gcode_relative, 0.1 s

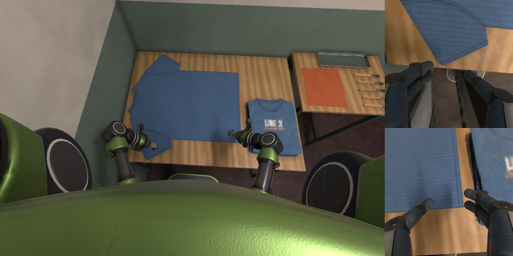R 398 -219 129, 50 1 -87, 2 -100 0, 52, tips 0 -35 146, 12 34 147, -12 34 147. L 280 249 128, 0 0 -100, 1 -100 0, 52, tips 0 35 146, 12 -34 146, -12 -34 146. Base. Camera 85 4 987, 35 3 -94, 7 -100 0

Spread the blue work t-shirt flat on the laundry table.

T1 G91 G1 X-0.7 Y0.0 Z-6.0 A0.0 B0.0 C0.0 S51.9
T2 G91 G1 X-0.7 Y-0.1 Z-5.0 A0.0 B0.0 C0.0 S51.7
